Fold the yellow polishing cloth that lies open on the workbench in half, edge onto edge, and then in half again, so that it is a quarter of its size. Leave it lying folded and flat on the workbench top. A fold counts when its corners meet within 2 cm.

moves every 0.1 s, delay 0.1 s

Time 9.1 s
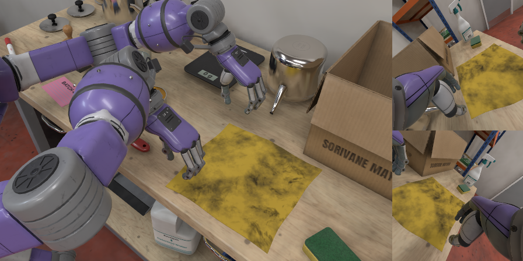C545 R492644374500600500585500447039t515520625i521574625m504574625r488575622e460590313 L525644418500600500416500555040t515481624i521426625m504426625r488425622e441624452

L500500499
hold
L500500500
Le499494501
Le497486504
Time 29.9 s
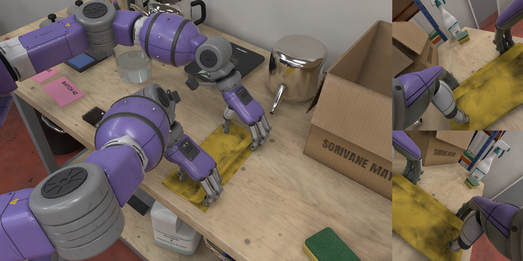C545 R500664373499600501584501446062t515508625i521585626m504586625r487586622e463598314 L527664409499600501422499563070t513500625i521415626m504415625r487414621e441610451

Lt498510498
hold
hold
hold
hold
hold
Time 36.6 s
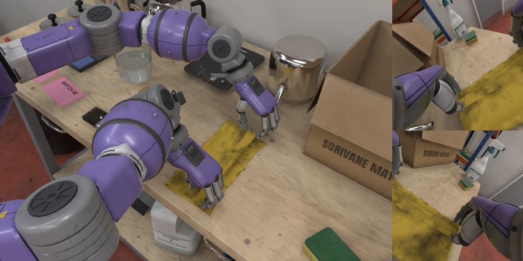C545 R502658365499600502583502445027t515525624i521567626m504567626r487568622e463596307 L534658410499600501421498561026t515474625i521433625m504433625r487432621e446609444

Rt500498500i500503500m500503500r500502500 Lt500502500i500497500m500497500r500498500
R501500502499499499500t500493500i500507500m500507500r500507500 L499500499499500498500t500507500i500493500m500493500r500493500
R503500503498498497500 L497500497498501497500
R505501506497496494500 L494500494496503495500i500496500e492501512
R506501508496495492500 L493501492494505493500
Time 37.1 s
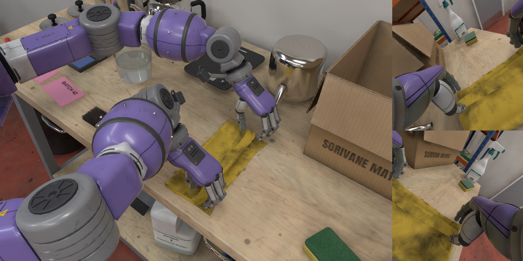C545 R503658366502600500584499447038t515520625i521573626m504574626r487574622e463595308 L533658409502600499421502562038t515480625i521427625m504426625r487426621e443609448

R507502510495495491500 L492501490493506492500
R507504509494495491500 L491505490493506492500
R507502508495495492500 L493502491494505493500
R505502505497496494500 L495503493495504495500
R504503503499498496500 L499503495
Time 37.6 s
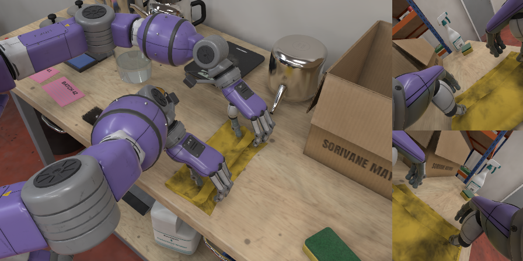C545 R507659370516598492588482455040t515519625i521574626m504574626r487575622e462594315 L530659404514598488429519568040t515481625i521426625m504426625r487425621e438614454

R503504500 L502505497
R503506499 L503506497499500500500
R503507498 L503507497
R504505497 L504505497
R506502496 L505503497
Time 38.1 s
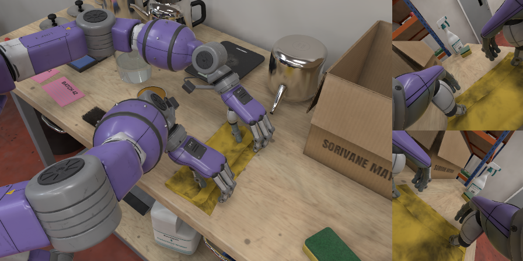C545 R509662370519598492587479456040t515519625i521574626m504574626r487575622e463596315 L531662402515598485430521568040t515481625i521426625m504426625r487425621e439616453

R507500495 L507501496
R508500494 L508500494
R508500494 L508500494
R508500495 L507500494
R506500496 L506500496t499500500
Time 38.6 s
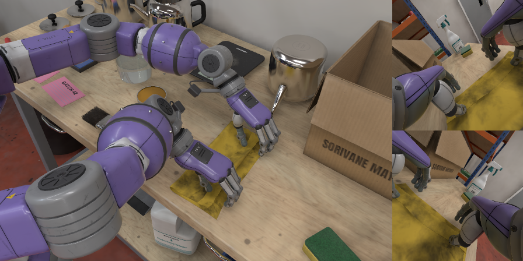C545 R513662367519598492587480456040t515519625i521574626m504574626r487575622e463596313 L534662400515598485430521568040t515481625i521426625m504426625r487425621e443617449

R505500496 L505500497
R503500497 L504501497
R502500498 L503501498t500500499
hold
R501500500
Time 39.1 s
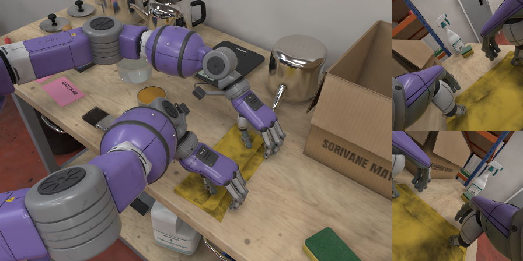C545 R515662366519598492587479456040t515519625i521574626m504574626r487575622e463596312 L536662398515598485430521568040t515481624i521426625m504426625r487425621e444617447

hold
hold
R500501499500500501500 L500500500501500501500t500500501
R501501499501501503500 L501501500502499502500
R502502498503503506500 L502501500504497505500
R502502498505504508500 L502502500506496507500
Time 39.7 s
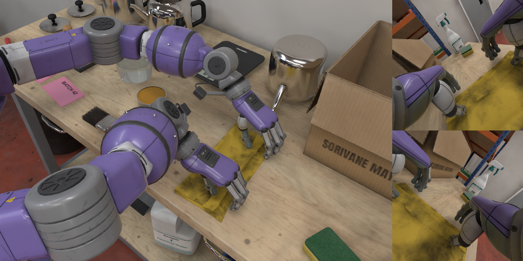C545 R515662366516598493588482455040t515519625i521574626m504574626r487575622e463597312 L537662398513598487429519568040t515481624i521426625m504426625r487425621e445616445

R501503499505504509500 L502503499507496507500
R501503499505504509500 L502502499507496507500
R501502499504503507500 L501502500506496506500t501500500
R501501499503502505500 L501501500
L501500500502499501500
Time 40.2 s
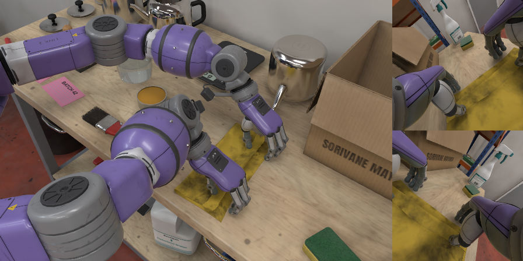C545 R515663365502600500586499449039t515520625i521574626m504574626r487575622e464599310 L537663399502600499423502564039t515480625i521426625m504426625r487425621e449612439

Rt499500500
hold
hold
hold
L500501500
L500502500
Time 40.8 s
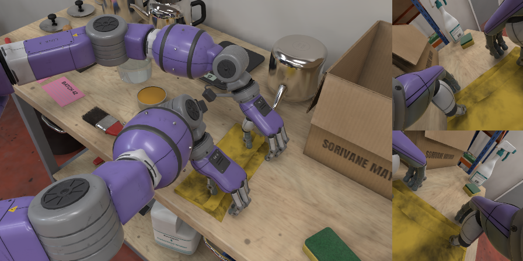C545 R515663365500600501585500448040t515519625i521574626m504574626r487575622e464599310 L537663399502600500423501563039t515480625i521426625m504426625r487425621e449612438

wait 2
Rt500506500i500493500m500494500r500495500 Lt500495500i500505500m500505500r500505500
hold
Rt500505500i500493500m500494500r500495500 Lt500495500i500505500m500505500r500505500
Rt500505500i500493500m500494500r500495500 Lt500495500i500505500m500505500r500505500
Rt500505500i500493500m500494500r500495500 Lt500495500i500505500m500505500r500504500
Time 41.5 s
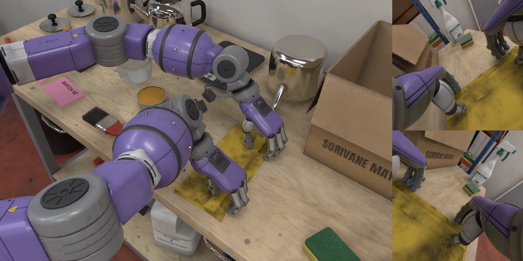C545 R515663365500600501585500448028t515525625i521567626m504568626r487570622e464599310 L537663399502600500423501563031t515477625i521431625m504431625r487430621e449612438

Rt500505500i500493500m500494500r500495500 Lt500495500i500505500m500505500r500505500
Rt500505499i500493499m500494499r500494500 Lt500495500i500506500m500505500r500505500
Rt500505499i500493499m500494499r500494500 Lt500495500i500506500m500505500r500505500
Rt500505500i500494500m500494500r500494500 Lt500495500i500506500m500505500r500505500
Ri500495500m500495500r500494500 Lt500494500i500506500m500505500r500505500
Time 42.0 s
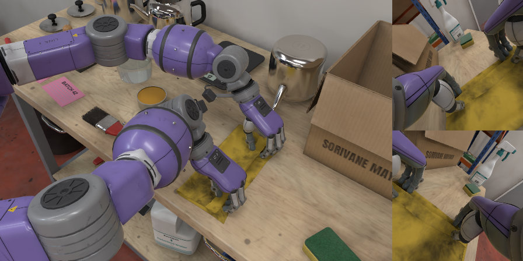C545 R515663365500600501585500448008t515533624i521555625m504558625r487560622e464599310 L537663399502600500423501563014t515470625i521440626m504440625r487438621e449612438

Rt500503500i500494499m500495500r500494500 Lt500494500i500506500m500505500r500505500
Rt500505500i500494499m500495500r500494500 Lt500494500i500506500m500505500r500505500
Rt500505500m500495500r500494500 Lt500493499i500506499m500505500r500505500
Rt500505500m500495500r500494500 Lt500493499i500507498m500505500r500505500
Rt500506500m500496500r500495499 Lt500493500m500505500r500505500
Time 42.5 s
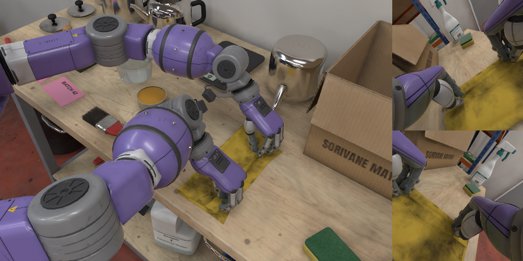C545 R515663365500600501585500448000t515538625i522549625m504550626r487551622e464599310 L537663399502600500423501563000t515462625i521449626m504447626r487446622e449612438

Rt500507500 Lt500493500m500506500r500505500
Rt500508499 Lt501494498i500502499m500502499r500504500
Rt501506498i499498499m500498499 Lt501489496i499505499m500503498
Rt501509496i499495498m500497498 Lt502485494i499507497m501504497
Rt501513495i499492497m500496497 Li499507498
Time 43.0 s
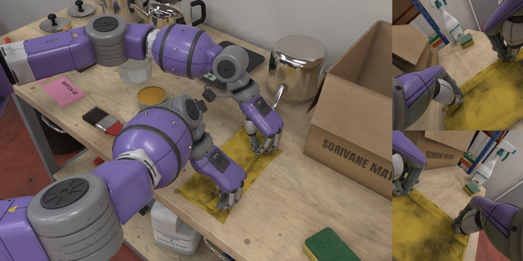C545 R515663365500600501585500448000t515541625i521550625m504548626r487547621e464599310 L537663399502600500423502563000t515459625i521452625m504450626r487452622e449612438

Ri499492497
Rm501496498 Lm500505498
Rt502512496
Rt503519492i498488495m501494497 Lt502481493i499510496m500507497
Rt504528486i497483492m501491495 Lt504472487i498516493m501509495
Rt504529485i498482491 Lt504470486i498516492m501510495
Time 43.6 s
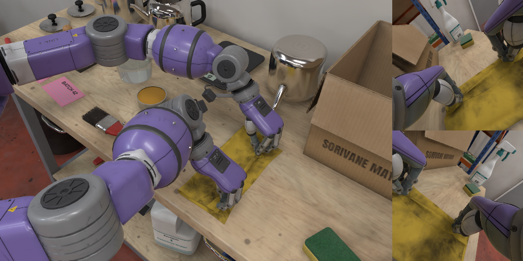C545 R515663365500600501585500448000t514544624i521549625m504547625r487547621e464599310 L537663399502600500423502563000t514456624i521453624m504451626r487453622e449612438

R500498500 L500499500499500500500t505471486
R500494500499500499500 L499496500
R499490501499500498500 L499492501
R497488502499500498500i498481491 L498488502499500499500t506477488i498513493
R496486502499500498500 L498484502499500498500
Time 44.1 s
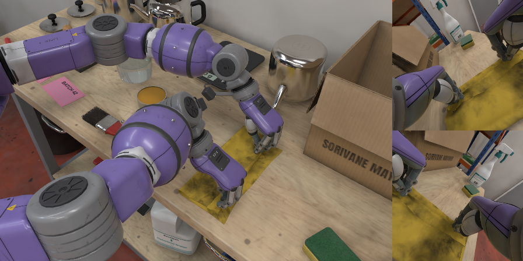C545 R515661365502600500585499448000t514546623i521550625m505547625r487547621e463598310 L537662399502600499423502563000t513449622i521455624m503453625r487453622e449612439

R495485503498500498500 L496483504498500498500i498514493
R494485505498500498500t501505499i499497499m499501499r500504500 L495483504498500498500
R493486506499500498500 L494486505
R493488505t501504499 L494487505499500499500i498515492
R495491504499500499500 L495490505t503508502i500495501m501496500r500496500e494493508
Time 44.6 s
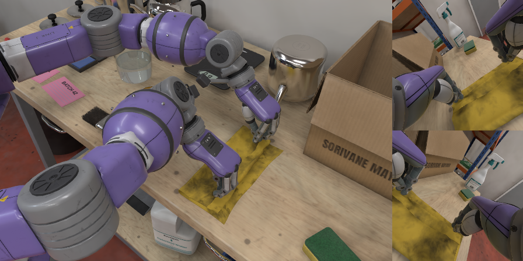C545 R512653367506600498585494448000t514545624i522551626m504549625r487550621e462593312 L534653401505600496423506563000t512449622i521455624m503453625r487453622e445608445

R497494503i499495498 L497494504
R498498503t502506498i499494498 L498497502500500500500t503501500i500499500m501499499
R499498501t502508497i499493497 Lt506477488i499513493m501507496
Rt502510496i499492497m501498499 Li498513494
L500501500
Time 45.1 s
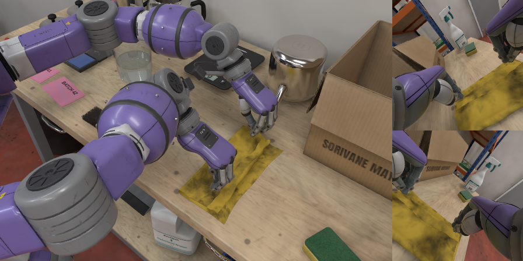C545 R511651369506600497585493448000t514545624i522551626m504549625r487551621e462592313 L533651402506600496423507563000t513450621i520454624m505451624r487449622e444606446

Rt502513495i498490496m500497498 Lt505479489i499512494m500507497
Rt502514494m500496497 Lt504484492i497509496m500506498
Rm500496498 Lt504486493i498508496m500505498
Rt503514494i499489495 Lt505487494
Rt503515494i499488495m501496498 Lt505488495i500507497m500505498
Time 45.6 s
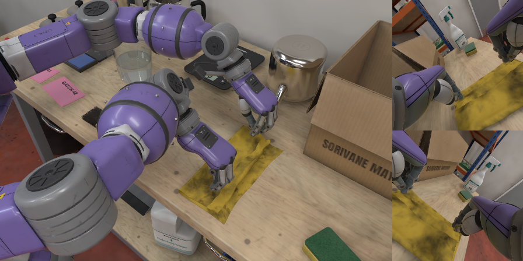C545 R511651369506600497585493448000t514547623i521552626m504550625r487551621e462592312 L533651402506600496423507563000t513449622i521455624m504451625r487449622e444607446

Rt503514494 Lt504487494
Rt503516493m501495497 Lt504489495
Rt503515493 Lt504491496i499505497m500504498
Rt503516493i497488495 Lt504492496m501503498
Ri497487494 Lt504491496i499506497m501504498
Lt505484492i499509496m501506497
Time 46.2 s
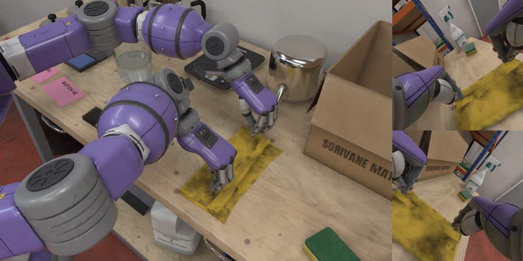C545 R511651368506600497585493448000t514548623i522552626m505550625r487551621e462592312 L533651402506600496423507563000t512448621i521454623m504451624r487449622e444607446

Rt503517492 Lt506480490i499512495m501507497
Rt504518492i499485494m500494497 Lt505482491i499510495
Rt504519491 Lt505487494i499508496m500505498
Rt504518492 Lt504489495i499507497m500505498
Rt504514494i502486495m501495498 Lt504487494i499507497
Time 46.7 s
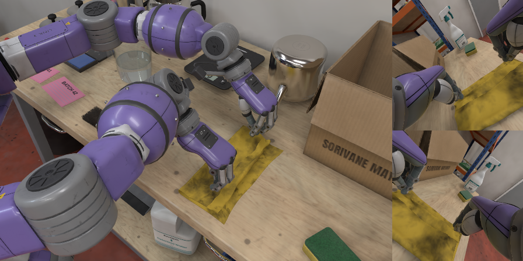C545 R511651368506600497585493448000t513548623i518553626m504550625r487551621e462592312 L533651402506600496423507563000t512448621i520454624m504450625r487449622e444607446

Lt505489495i500507497
Rt503512495i501488495m500496498 Lt504491496i500506497m501504498
Rt502510496i498490496
Rt502511496 Lt504488495i498506497m500505498
Rt503512495i498490496 Lt504486493i498508496m500506497
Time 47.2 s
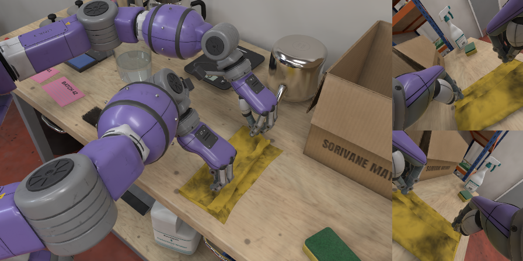C545 R511651369506600497585493448000t514547623i522552626m503550625r487551621e462592312 L533651402506600496423507563000t513448622i522454624m504451624r487449622e444607446

Rt503511496 Lt504487494i499508497m500505498
Rt503510496i499490496m501497498 Lt504489495i499506497
Lt504493497i499505498m501504499
Rt503511495i499490496 Lt503497499i499502499m501502499
Rt503513494i498488495m501495497 Lt504494497i499504498m501503498
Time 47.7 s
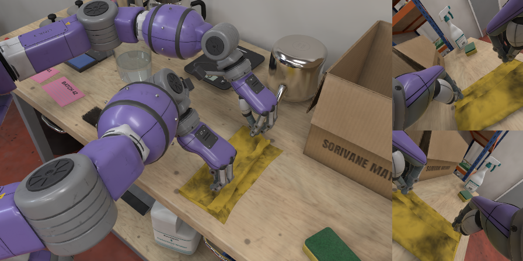C545 R511651369506600497585493448000t514547623i522552626m504550625r487551621e462592312 L533651402506600496423507563000t513448621i521454624m504451625r487449622e444607446

Rt503515493i498487494 Lt503494497i499504498
Rt503517492i498486494m500494497 Lt504489495i499507497m500505498
Rt504519491i498484494 Lt505484492i499510495m501506497
Rt504519491 Lt505485493i499508496
Rt504513495i500488495m501496498 Lt504489495i498506497m501505498
Rt504507498i502491497m501497499 Lt503487493i497507496m500506497
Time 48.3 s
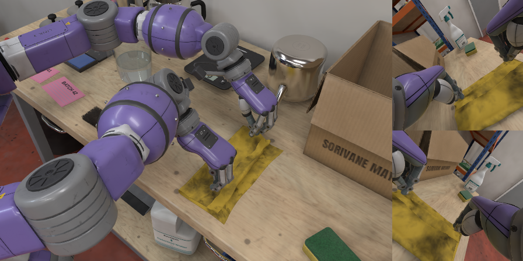C545 R511651369506600497585493448000t512547623i519552626m503550625r487551621e462592312 L533651402506600496423507563000t514447621i522455624m505451625r487449622e444607446

Rt504506498i501493497m501498499 Li498507496
R499500500t503504498i499497499m501500499r500502501 L500500501t504491496i499505498m500503498r500498500
R497500501501501501500t502493500i500506500m500506499r500509501 L500500503t503507501i500493501m500493500r500491501
R494500501501502501500t502484501i500515501m499521503r500516501 L500500507t502524503i500481502m500484501r500484501
R490501501501502501500t501478502i500517500m500516501r500518500 L500502510501499501500t502530504i501476502m499481501r500482500
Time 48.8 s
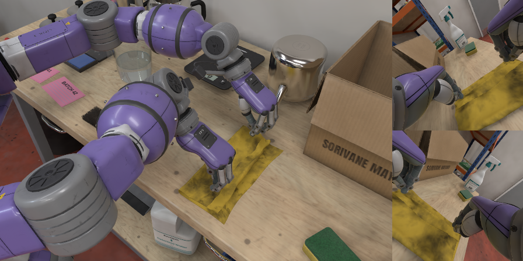C545 R509651369505600498585494447002t515540623i521556626m503558626r487560622e462592312 L533651403506600496423507563000t513449619i521452622m504445624r487440622e444607447

R486503502501503502500t500482501i500514500m501512500r500511499 L500504513501499502500i501478503m500485501r500489499
R484506502501503502500i500508499m501505498r500506499 L500506515502499502500t502516502i499488501m501492500r500495499
R484508501501503502500 L500507516502499502500i499496500
R486509501501503502500m500502500 L500509514
R489510500 L500511511501500501500
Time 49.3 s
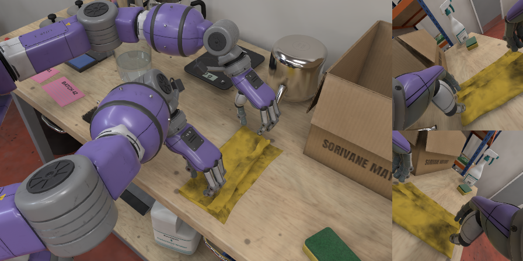C545 R502654369503600499582497443034t515522624i521571625m504571625r487572621e462593312 L533654411503600498422503562033t515477624i521429625m504429625r487429621e443608447

R491512500 L501512509
R493512500500500501500 L501512507
R495512500 L500512504
R498510500 L499510503
R499508500 L499507501
